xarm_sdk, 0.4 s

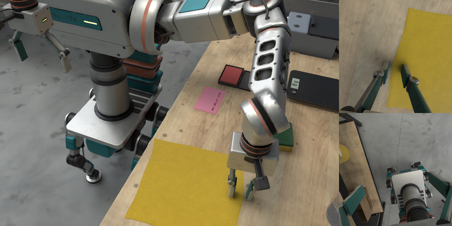R 413 68 1074, 0 0 -100, 0 -100 0, 144. L 502 685 920, 0 0 -100, 15 -99 0, 30. Camera 949 678 1580, -67 -28 -69, -38 92 0
right.set_servo_cartesian([413.0, 67.5, 1074.0, -180.0, 0.1, 0.0])
right.set_gripper_position(849)
left.set_servo_cartesian([502.3, 684.6, 919.7, 179.9, 0.1, 8.4])
left.set_gripper_position(178)

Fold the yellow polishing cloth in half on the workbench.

right.set_servo_cartesian([413.3, 67.8, 1073.7, -180.0, 0.1, 0.0])
right.set_gripper_position(850)
left.set_servo_cartesian([502.4, 684.5, 914.2, 180.4, -0.1, 8.4])
left.set_gripper_position(14)
